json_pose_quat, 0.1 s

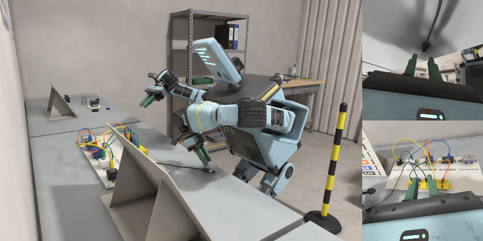R 526 -230 1092, 81 21 -55, 25 -97 0, 24. L 415 154 911, -32 44 -84, -81 -59 0, 29. Base. Camera 1017 929 1354, -50 -82 -27, -85 52 1
{"right": {"position": [0.526, -0.230, 1.092], "rotation": [0.062, -0.874, -0.112, -0.469], "gripper": 0.024}, "left": {"position": [0.415, 0.154, 0.911], "rotation": [0.128, -0.855, 0.435, 0.252], "gripper": 0.029}, "base": [0.000, 0.000, 0.000]}

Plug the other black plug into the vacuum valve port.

{"right": {"rotation": [0.062, -0.873, -0.113, -0.470]}, "left": {"position": [0.415, 0.154, 0.899]}}
